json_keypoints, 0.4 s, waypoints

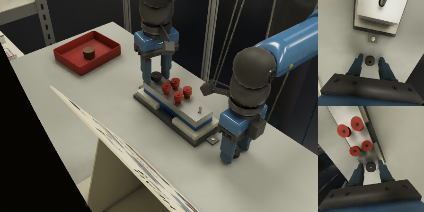R 441 -67 74, 1 1 -100, 97 -26 1, 42. L 445 197 16, 0 0 -100, -100 4 0, 46. Base. Camera 920 455 608, -51 -54 -67, -73 68 1
{"right": {"points": [439.7, -67.7, 193.5, 411.0, -59.0, 73.2, 471.0, -75.1, 73.8]}, "left": {"points": [444.6, 196.5, 136.4, 412.2, 197.8, 16.3, 477.9, 195.5, 16.5]}, "base": [0.0, 0.0, 0.000]}

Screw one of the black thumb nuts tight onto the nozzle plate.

{"right": {"points": [439.0, -67.0, 194.1, 410.5, -74.0, 73.7, 470.9, -59.6, 74.6]}, "base": [0.2, 0.0, 0.000]}
